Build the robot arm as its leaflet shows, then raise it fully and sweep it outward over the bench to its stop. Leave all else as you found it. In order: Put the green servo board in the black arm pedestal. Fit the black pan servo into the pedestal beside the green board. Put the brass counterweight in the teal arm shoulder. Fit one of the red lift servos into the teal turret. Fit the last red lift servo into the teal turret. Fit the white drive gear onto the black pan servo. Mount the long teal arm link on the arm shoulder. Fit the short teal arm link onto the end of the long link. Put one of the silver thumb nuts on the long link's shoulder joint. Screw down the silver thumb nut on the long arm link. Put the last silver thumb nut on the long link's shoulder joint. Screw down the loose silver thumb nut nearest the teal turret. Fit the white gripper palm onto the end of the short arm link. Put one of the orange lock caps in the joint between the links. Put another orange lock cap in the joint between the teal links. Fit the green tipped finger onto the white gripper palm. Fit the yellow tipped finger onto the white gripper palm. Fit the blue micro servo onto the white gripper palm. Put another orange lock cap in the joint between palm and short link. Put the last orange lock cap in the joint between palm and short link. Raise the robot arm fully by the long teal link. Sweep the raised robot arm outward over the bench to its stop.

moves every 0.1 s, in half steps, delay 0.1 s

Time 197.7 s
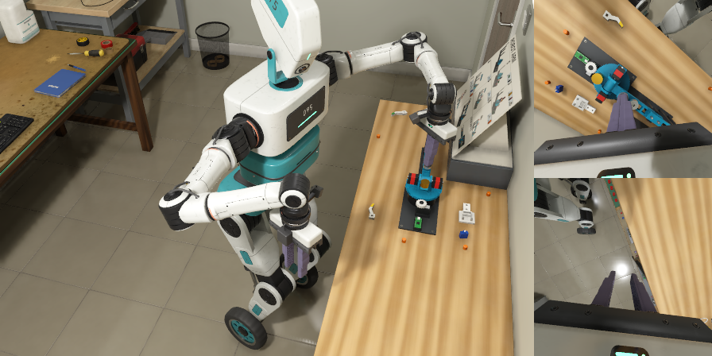C542 R507761456500600500568500427035e439721472 L619781576500600501444500583000e613716651

L500502500500390500500
L500500500500390500500
L500500500500390500500
L500500500500390500500e498492500
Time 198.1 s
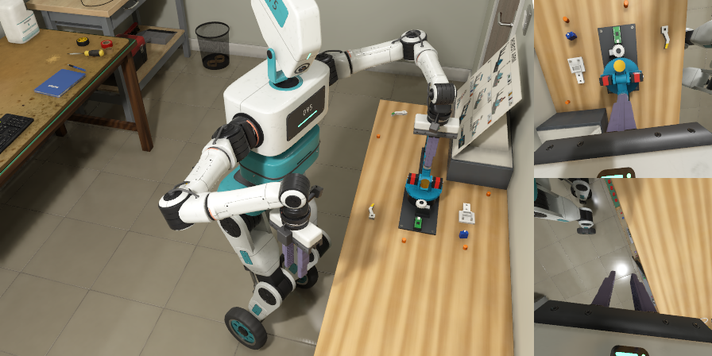C542 R507761456500600500568500427035e439721472 L619781576500600500401500515000e613714651

L500500500500392500500
L500498500500392500500
L500500500500390500500e496486502
L500500500500390500500
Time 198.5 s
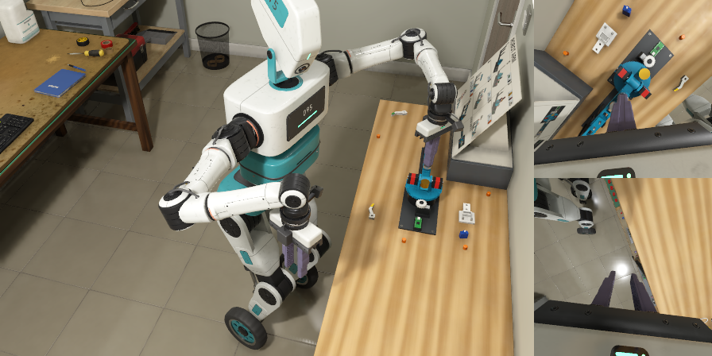C542 R507761456500600500568500427035e439721472 L619781576499600500422500437000e613713651

L498498500500390498500
L500500500500390498500
L502500500500392500500
L500500500500392500500
